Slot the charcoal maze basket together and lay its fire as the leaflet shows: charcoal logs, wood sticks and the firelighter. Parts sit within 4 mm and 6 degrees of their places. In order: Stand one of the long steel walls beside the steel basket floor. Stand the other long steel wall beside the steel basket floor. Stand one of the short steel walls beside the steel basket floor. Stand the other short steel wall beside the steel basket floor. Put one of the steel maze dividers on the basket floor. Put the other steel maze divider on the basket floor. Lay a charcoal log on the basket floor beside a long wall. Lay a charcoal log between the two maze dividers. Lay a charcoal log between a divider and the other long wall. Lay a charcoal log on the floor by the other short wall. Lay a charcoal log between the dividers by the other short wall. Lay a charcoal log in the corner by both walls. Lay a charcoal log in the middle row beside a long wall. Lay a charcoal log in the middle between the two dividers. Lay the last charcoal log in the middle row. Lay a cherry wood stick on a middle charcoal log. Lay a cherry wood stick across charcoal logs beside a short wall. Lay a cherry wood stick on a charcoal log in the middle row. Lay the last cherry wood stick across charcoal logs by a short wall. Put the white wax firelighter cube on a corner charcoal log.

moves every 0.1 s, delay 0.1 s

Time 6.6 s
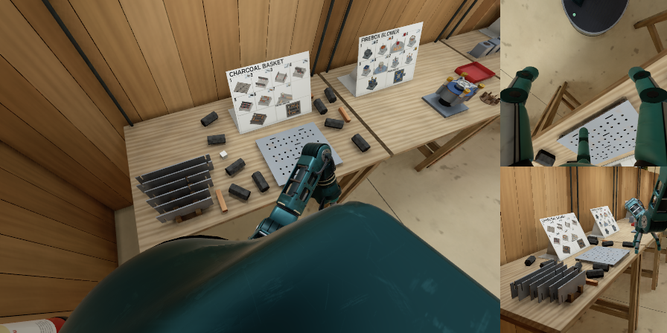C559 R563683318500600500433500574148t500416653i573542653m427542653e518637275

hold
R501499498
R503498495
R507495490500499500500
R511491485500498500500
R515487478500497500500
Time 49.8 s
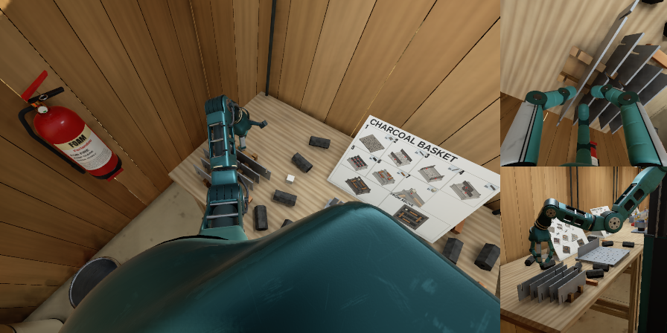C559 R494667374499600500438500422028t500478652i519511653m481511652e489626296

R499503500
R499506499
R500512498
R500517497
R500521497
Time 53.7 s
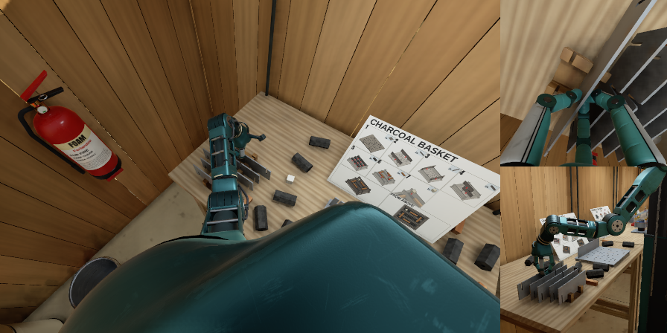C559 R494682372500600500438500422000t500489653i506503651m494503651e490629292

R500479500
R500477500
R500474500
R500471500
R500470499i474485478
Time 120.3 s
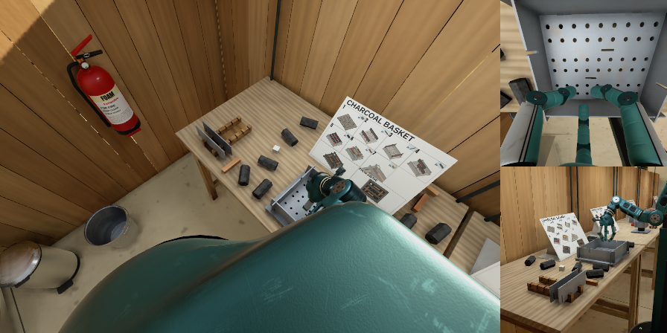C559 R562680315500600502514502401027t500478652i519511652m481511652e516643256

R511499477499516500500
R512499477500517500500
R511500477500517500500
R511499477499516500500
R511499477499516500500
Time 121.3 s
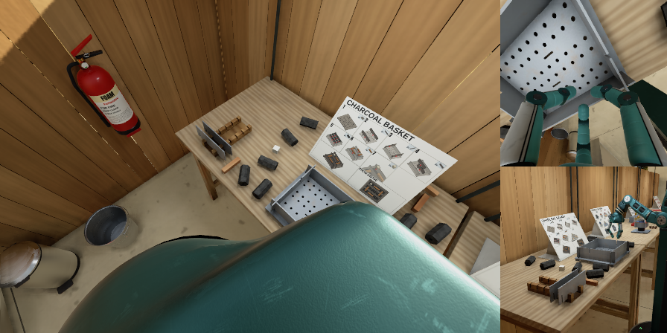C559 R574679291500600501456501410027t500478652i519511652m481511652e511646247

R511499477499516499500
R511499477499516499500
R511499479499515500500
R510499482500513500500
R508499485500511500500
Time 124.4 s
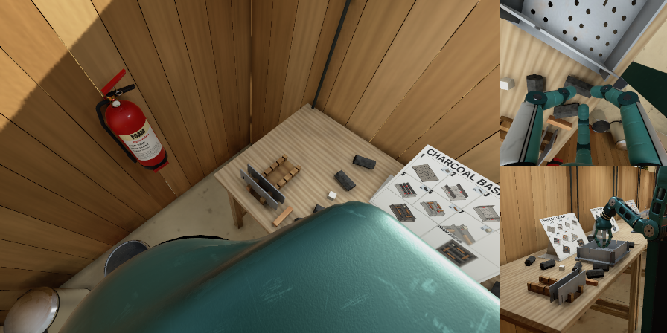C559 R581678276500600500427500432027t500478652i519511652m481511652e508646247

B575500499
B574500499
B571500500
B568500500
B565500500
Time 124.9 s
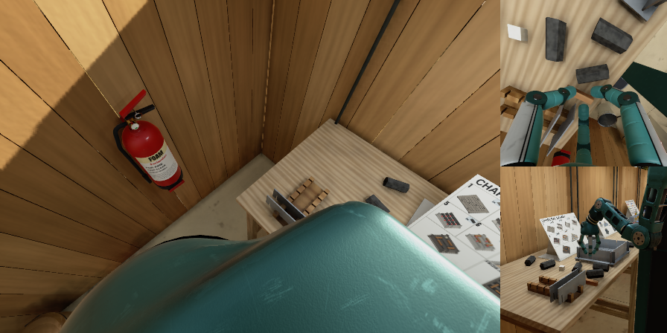C559 R581678276500600500427500432027t500478652i519511652m481511652e508646246

B561500500
B557500500
B552500500
B547500500
B541500500
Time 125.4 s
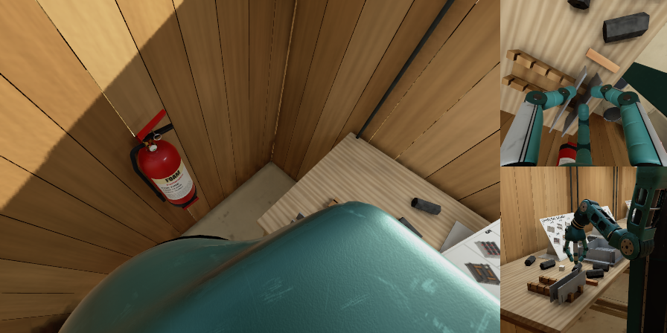C559 R581678276500600500427500432027t500478652i519511652m481511652e509646245

B536500499
B529500499
B523500500
B516500500
B509500500
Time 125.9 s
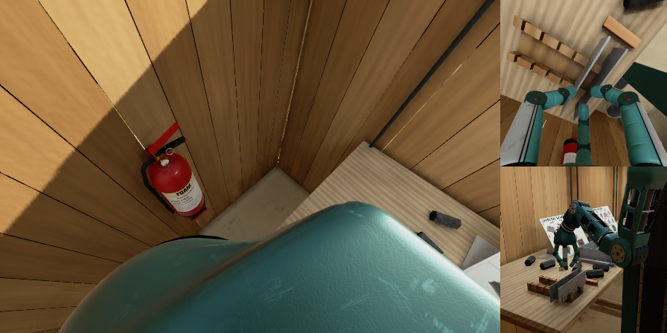C559 R581678276500600500427500432027t500478652i519511652m481511652e510646244

hold
hold
hold
hold
hold
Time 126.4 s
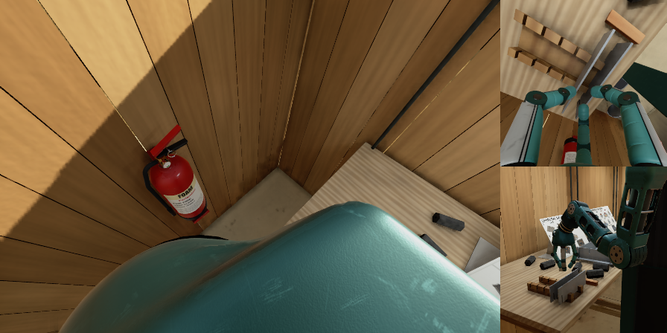C559 R581678277500600500427500432027t500478652i519511652m481511652e510646245

R500502500
R501506499
R502511498
R503516497
R504521497
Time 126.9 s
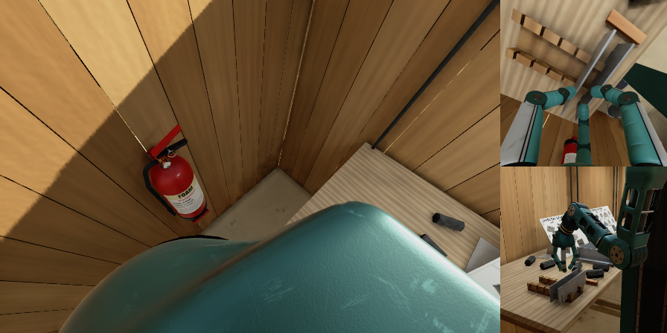C559 R581682276500600500427500432027t500478652i519511652m481511652e510646244

R503523498
R502521499
R501518499
R500515499
R500511499
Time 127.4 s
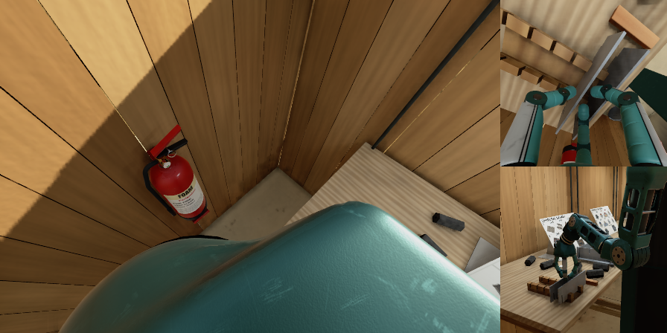C559 R583692275500600500427500432027t500478652i519511652m481511652e508647243

R500507500
R500504500
R500502500
hold
hold
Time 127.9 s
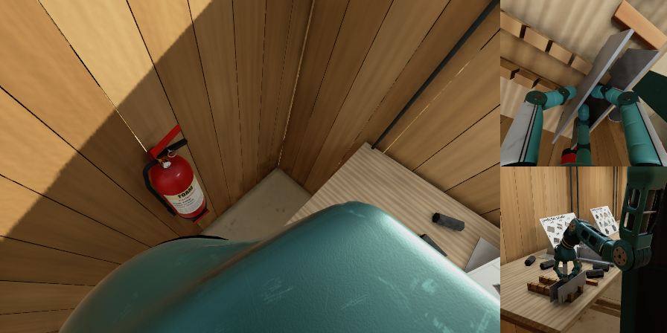C559 R583695275500600500427500432027t500478652i519511652m481511652e508647243

Rt500504500i496498500m503498500
hold
Rt500504500i496497500m503498500
Rt500504500i495497500m504498500
Rt500504500
Rt500504500i495497500m504498500
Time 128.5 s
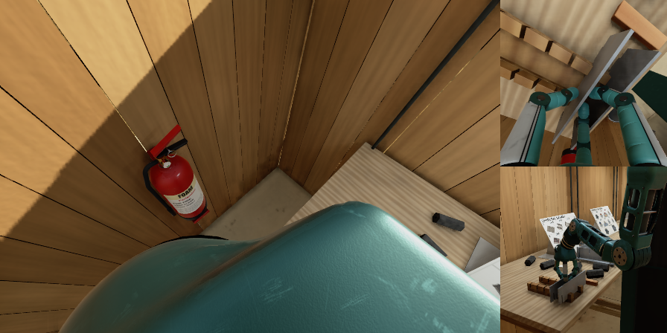C559 R583695275500600500427500432016t500483652i514508653m485509652e508647243

Rt500504500i495497500m504498500
Rt500504500i495497500m504498500
Rt500505500i495497499m504498500
Rt500499500i494497499m504498500
Rm504498500
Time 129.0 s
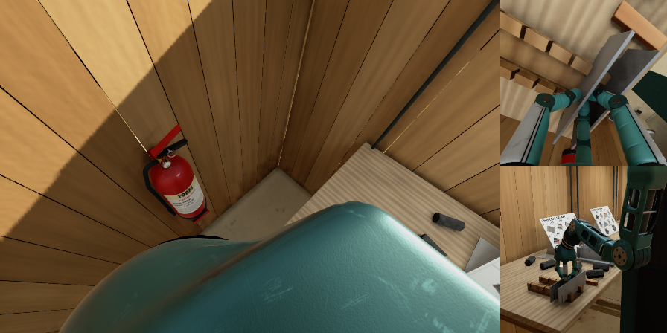C559 R583695275500600500427500432006t500488653i509505653m490506653e508647243

Rt500510495i488493493m509495494
Rt500520490i479488484m519489486
Rt500526485i472484475m526485478
hold
Ri473485477m524486480
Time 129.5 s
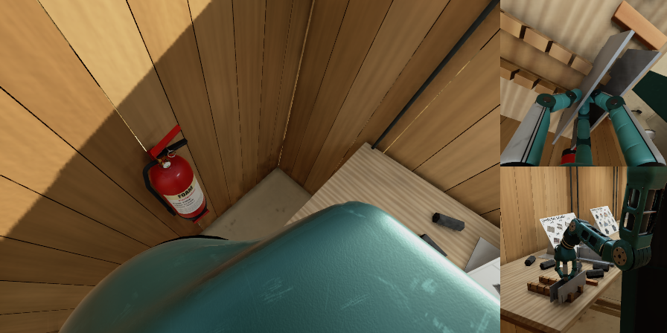C559 R583695275500600500427500432000t500489652i505503652m494503651e508647243

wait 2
R500498500
R500497500
R500494501
R500490501
R500487500
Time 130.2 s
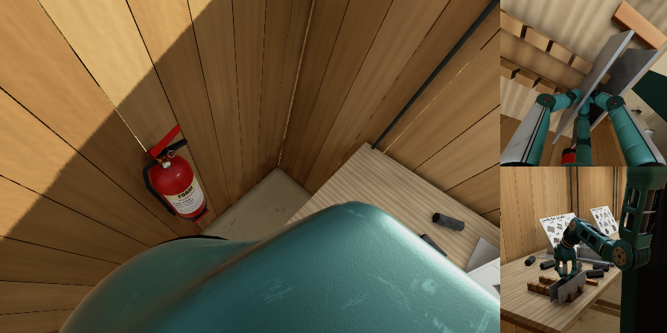C559 R583694275500600500427500432000t500489652i505503652m494503651e508647243

R500483500
R500481500
R500480500
R500477499
R500472500
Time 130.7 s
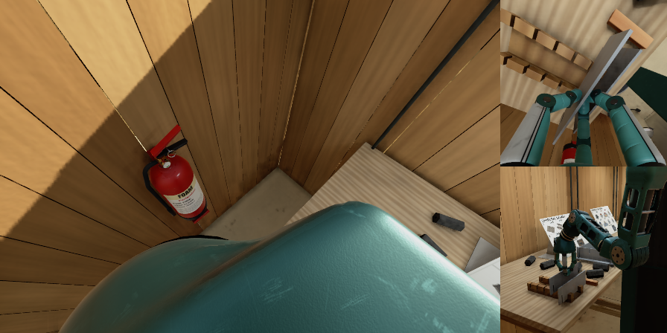C559 R583684275500600500427500432000t500489652i505503652m494503651e510646244

R500470500i474486478
R500470500
R500474500
R500479500
R499486500
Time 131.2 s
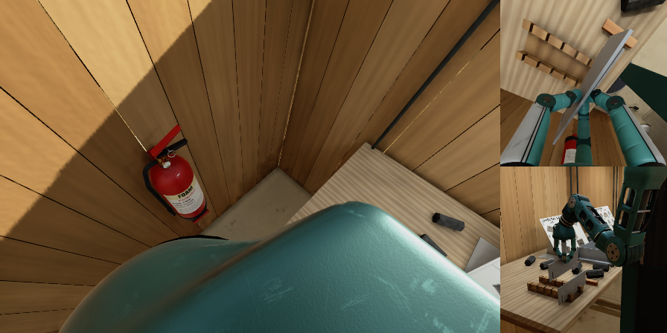C559 R583671275500600500427500432000t500489652i505503652m494503650e515645245

R500491499
R500495500
R500497500
hold
hold
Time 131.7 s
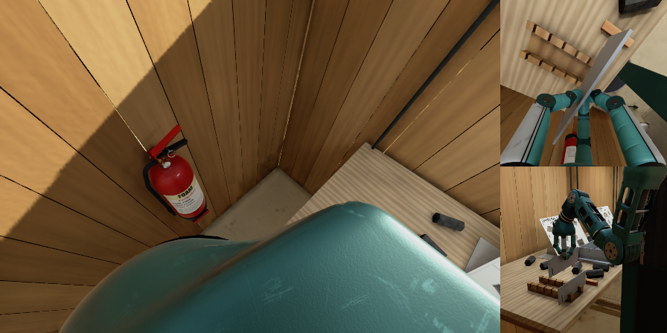C559 R583669275500600500427500432000t500489652i505503652m494503650e516645246

hold
B496500500
B488500500
Ri474486478 B479500500
Ri474486478 B470500500
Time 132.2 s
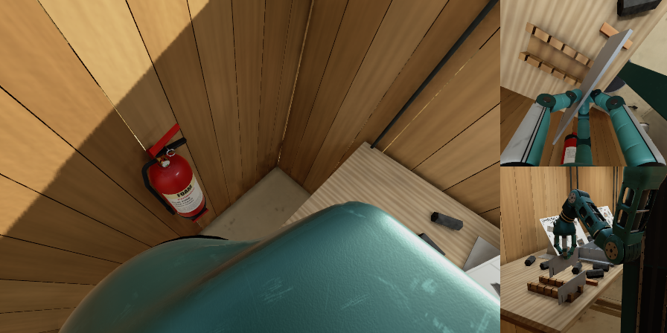C559 R583669274500600499427500432000t500489652i505503652m494503650e517645244

Ri474486478 B461500500
Ri474486478 B454500500
Ri474487479 B448500500
Ri474487479 B442500500
Ri474487479 B436500500
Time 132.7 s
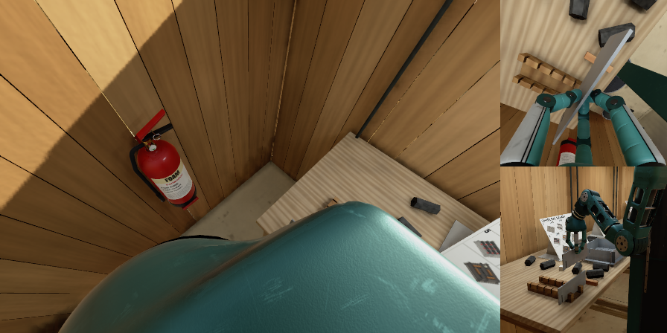C559 R583669275500600500427500432000t500489652i505503652m494503650e516645245

Ri474487479 B432500500
Ri474487479 B429500500
Ri474487479 B428500500
Ri474487479 B427500500
Ri474487479 B427500501
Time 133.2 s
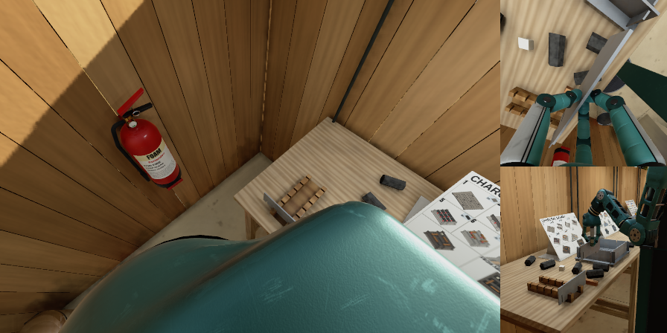C559 R583669275500600500427500432000t500489652i505503652m494503650e516645246

Ri474487479 B429500501
Ri474487479 B432500500
Rt501524485i474487479 B435500500
Ri474487479 B440500500
Ri474487479 B446500500
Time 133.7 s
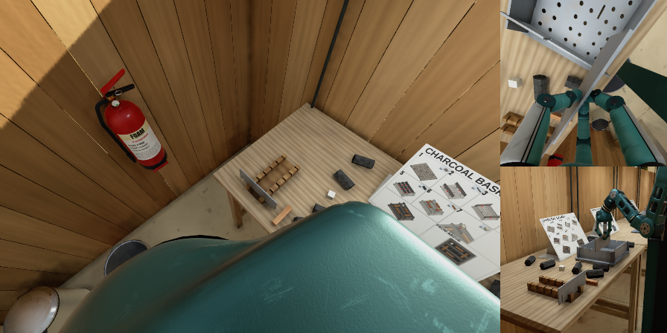C559 R583669275500600500427500432000t500489652i505503652m494503650e516645246

Ri474487479 B452500500
Ri474487479 B459500500
Ri474487479 B468500500
Ri474487479 B476500500
Ri474487479 B485500500
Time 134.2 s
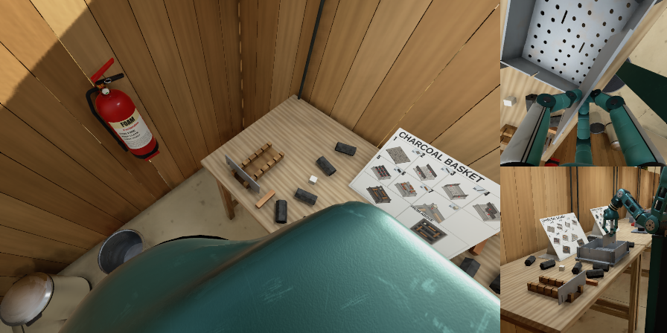C559 R583669275500600500427500432000t500489652i505503652m494503650e515645246

Ri474488479
Ri474488479
Ri474488479
Ri474488479
Ri474488479
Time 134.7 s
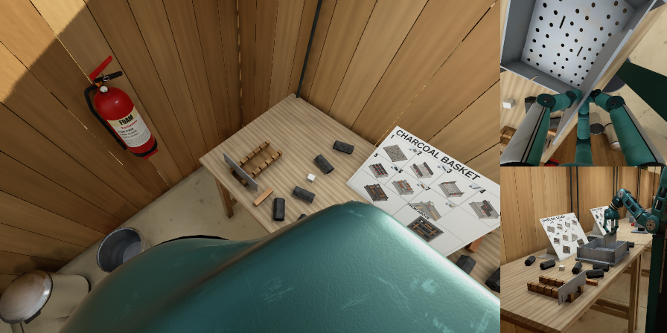C559 R583669275500600500427500432000t500489652i505503652m494503650e517645245

Rt501525484i474488479
Rt501525484i474488479
Rt501525484i474488479
Rt501525484i474488479
Rt501525484i474488479
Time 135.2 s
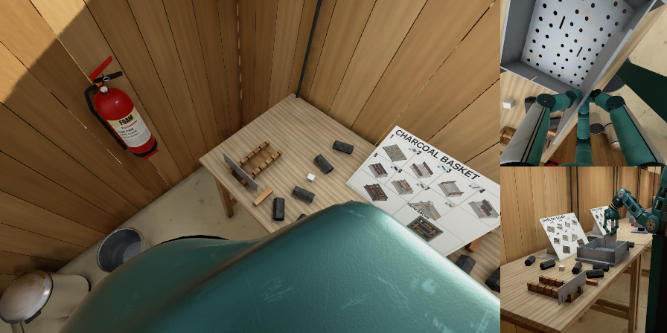C559 R583669275500600500427500432000t500489652i505503652m494503650e516645245

Rt501525484i474488479
R501498500t501525484i474488479
R503498502t501525484i474488479
R508499506t501525484i474488480
R513499510t501525484i474488480
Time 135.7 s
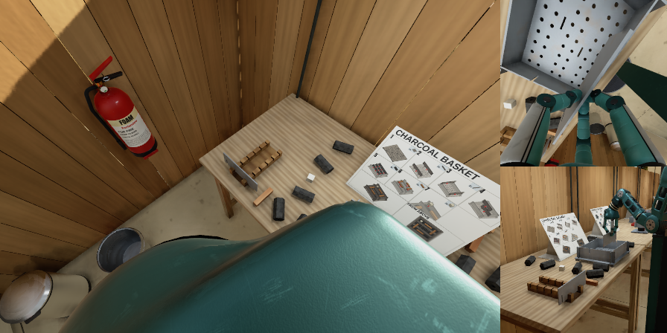C559 R584669276500600500427500432000t500489652i505503652m494503650e518645246

R519499514501501499500t501525484i474488480
R525499518t501525484i474488480
R529500519501501499500t501525484i474489480
R529501520500501498500t501525484i474489480
R525504519t501525484i474489480
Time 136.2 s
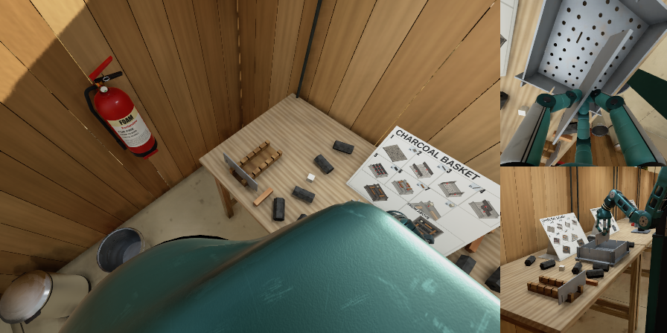C559 R597670285501600500426501433000t500489652i505503652m494503650e528640251

R521506516t501525484i474489480
R515507512501500499500t501525484i474489480
R510507508t501525484i474489480
R505507504t501525484i474489480
R503504502t501525484i474489480
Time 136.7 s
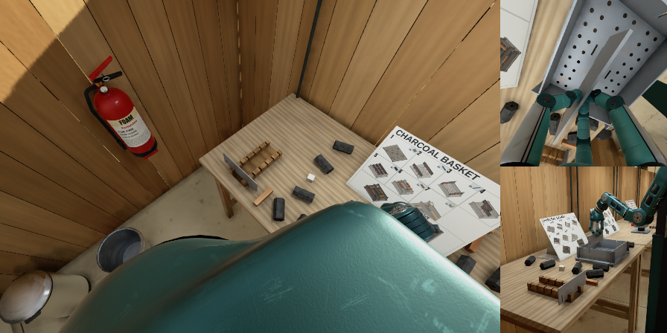C559 R605674291501600501426501433000t500489652i505503652m494503650e533638254

R501501501t501525484i474489480
Rt501525484i474489480
Rt501525484i474489480
Rt501525484i474489480
Rt501525484i474489480
R500499499t501525484i474489480
R500499498t501525484i474489480
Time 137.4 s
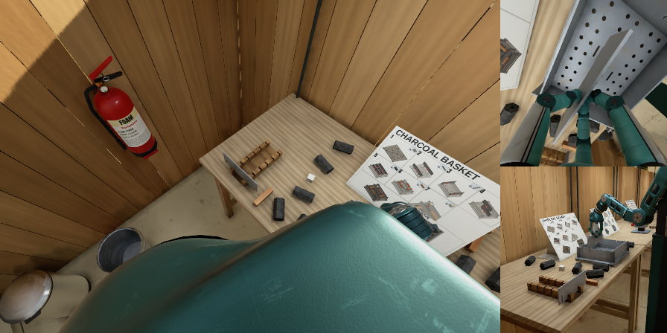C559 R605675291502600501426502433000t500489652i505503652m494503650e533638255

R500500498t501525484i474489480
R500501498501500500500t501525484i474489480
Rt501525484i474490481
R500499499t501525484i474490481
Rt501525484i474490481
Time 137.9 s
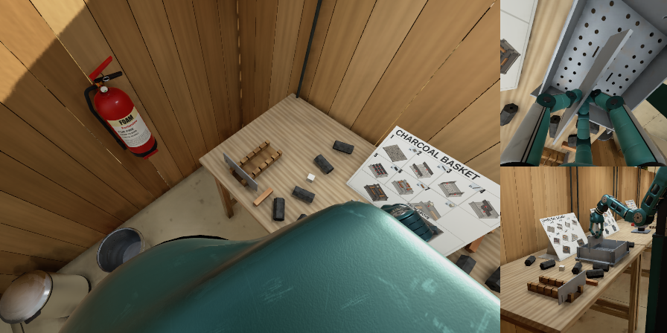C559 R606676290502600502426502433000t500489652i505503652m494503650e533638254

Rt501525484i474490481
Rt501525484i474490481
R500499500t501525484i474490481
R500500500t501525484i474490481
Rt501525484i474490481
R499500499t501525484i474490481
R499501499t501525484i474490481
